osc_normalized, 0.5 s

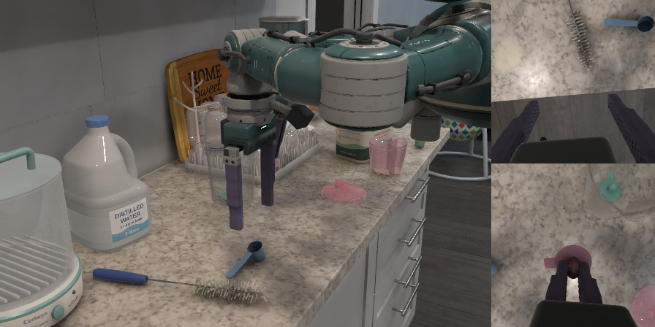R 409 -3 157, 23 2 -97, 8 -100 0, 11. L 268 323 193, 0 0 -100, 0 -100 0, 80. Camera -91 930 520, 49 -80 -34, -86 -51 -3

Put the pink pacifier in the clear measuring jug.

[0.505, -0.275, 0.294, 0.014, -0.493, 0.143, 0.79, 0.000, 0.000, 0.000, 0.000, 0.000, 0.000, -1.00]
